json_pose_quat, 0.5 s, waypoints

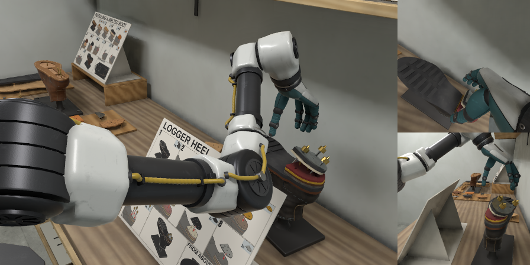R 471 -640 287, -1 8 -100, 48 -88 -7, 85, tips 15 -2 125, 21 97 126, 4 97 125, -12 98 121, -28 95 107. Base. Camera -297 -311 658, 89 -13 -44, -12 -99 4
{"arm": {"position": [0.471, -0.640, 0.287], "rotation": [0.039, -0.968, -0.246, -0.003], "gripper": 0.085, "thumb": [0.015, -0.002, 0.125], "index": [0.021, 0.097, 0.126], "middle": [0.004, 0.097, 0.125], "ring": [-0.012, 0.098, 0.121], "little": [-0.028, 0.095, 0.107]}, "base": [0.000, 0.000, 0.000]}

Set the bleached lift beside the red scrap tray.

{"arm": {"position": [0.421, -0.697, 0.273], "rotation": [0.174, -0.976, -0.127, -0.017], "gripper": 0.089, "thumb": [0.015, -0.005, 0.124], "index": [0.021, 0.099, 0.126], "middle": [0.004, 0.099, 0.125], "ring": [-0.012, 0.099, 0.121], "little": [-0.027, 0.099, 0.105]}, "base": [0.000, 0.000, 0.001]}
